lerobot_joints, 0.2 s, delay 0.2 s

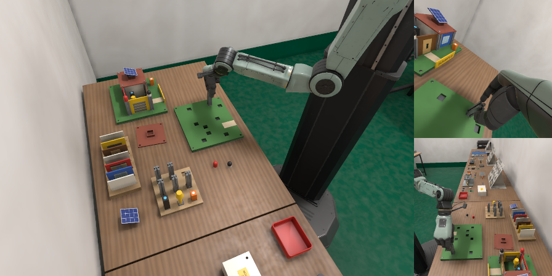R joints 72 3 92 -29 -72 56, 148 -491 895, 1 1 -100, -57 -82 -1, 15, tips 20 32 148, 21 79 150, 8 53 79, -13 51 71. Torso joints 828. Base. Camera 914 95 1675, -52 -41 -75, -63 78 1
{"j1.pos": 72.5, "j2.pos": 2.6, "j3.pos": 91.6, "j4.pos": -29.5, "j5.pos": -72.2, "j6.pos": 55.6, "grip.pos": 13, "thumb_x.pos": 19.5, "thumb_y.pos": 32.0, "thumb_z.pos": 148.4, "index_x.pos": 20.6, "index_y.pos": 78.7, "index_z.pos": 149.6, "middle_x.pos": 8.4, "middle_y.pos": 52.8, "middle_z.pos": 78.8, "ring_x.pos": -13.5, "ring_y.pos": 50.6, "ring_z.pos": 70.6, "t1.pos": 828.1, "forward.pos": 0.0, "left.pos": 0.0, "turn_left.pos": 0.0}

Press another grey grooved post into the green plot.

{"j1.pos": 72.2, "j2.pos": 2.5, "j3.pos": 94.8, "j4.pos": -29.1, "j5.pos": -75.0, "j6.pos": 54.3, "grip.pos": 13, "thumb_x.pos": 19.6, "thumb_y.pos": 32.1, "thumb_z.pos": 148.4, "index_x.pos": 20.4, "index_y.pos": 80.3, "index_z.pos": 149.5, "middle_x.pos": 8.4, "middle_y.pos": 52.7, "middle_z.pos": 87.2, "ring_x.pos": -13.5, "ring_y.pos": 48.9, "ring_z.pos": 79.8, "t1.pos": 828.1, "forward.pos": 0.0, "left.pos": 0.0, "turn_left.pos": 0.0}
